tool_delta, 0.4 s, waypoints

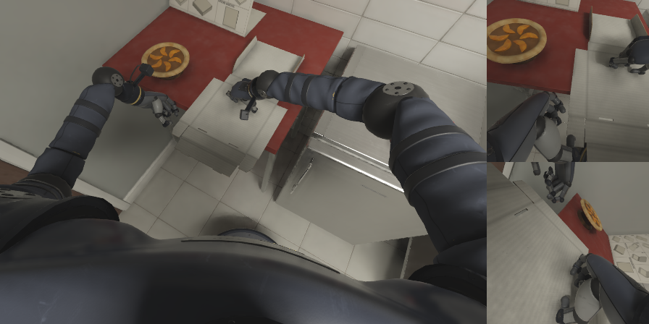R -1 641 514, 12 98 18, -82 -1 57, 27, tips 16 18 106, 16 76 106, 6 44 74, -10 40 66, -21 39 59. L -231 616 433, 49 75 -44, -8 -46 -88, 29, tips 16 -17 107, 16 -77 107, 6 -44 74, -10 -40 66, -22 -39 59. Base. Head 11 66. Camera 1499, 0 91 41, 100 0 0

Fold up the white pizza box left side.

R504499517501500499502t501499501i500501503m500500499r500500500l500500500 L498494500499500500501t500500499i500500500m500500500r500500501l500500500
